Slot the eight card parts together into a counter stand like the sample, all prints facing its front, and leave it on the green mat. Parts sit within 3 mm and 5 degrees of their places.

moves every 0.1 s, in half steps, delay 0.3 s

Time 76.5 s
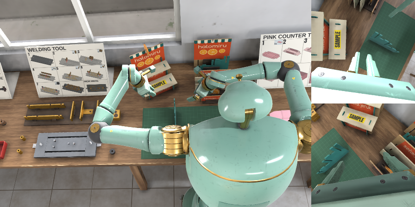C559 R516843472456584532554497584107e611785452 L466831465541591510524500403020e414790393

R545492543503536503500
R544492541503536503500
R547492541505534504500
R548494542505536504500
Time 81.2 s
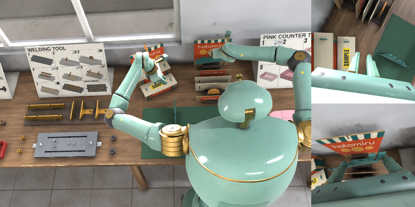C559 R551827516492577564599499513093e618769451 L482836486541591508522499402020e426802416

R472514440499462502500 L597502531500512500500
R473512439500460500500 L598502529503512500500
R471512437500460500500 L596502528503510500500
R471512437498462499500 L596502528501510498500e582502545
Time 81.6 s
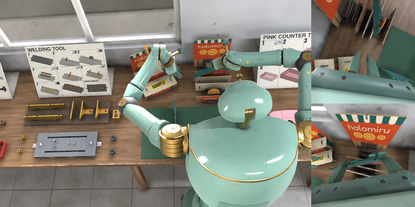C559 R544829501472577558590500544093e626769450 L504837496542591505513499401020e443804433

R473514439497462500500 L595500529501512498500
R473514436499462502500 L595504529501512498500
R474514437499462502500e510504498 L591514528500510500500
R473512436500462500500 L582526523500508500500
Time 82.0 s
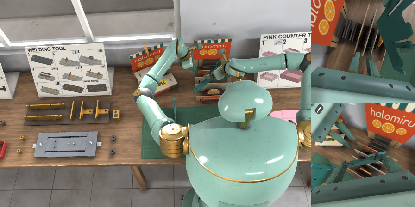C559 R539831489459577549576499565093e629770449 L523838502543590502506499400020e456804441

R473512436500462500500 L551534514503506500500
R474512434500462500500 L519538505
R475512436498462499500 L502526501
R474514434497460500500
